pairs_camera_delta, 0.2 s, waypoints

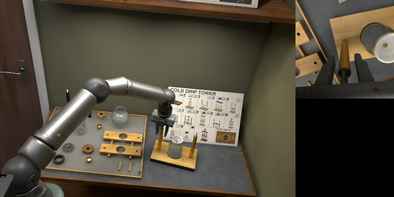R 69 173 1446, -9 80 59, 94 26 -22, 35. Base. Camera 1910, 8 -81 -59

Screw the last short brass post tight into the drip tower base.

position x=+0 y=+1 z=+0 rotation rx=+3.9 ry=-37.9 rz=-27.6 | base forward=+0 left=-1 turn_left=+0.0
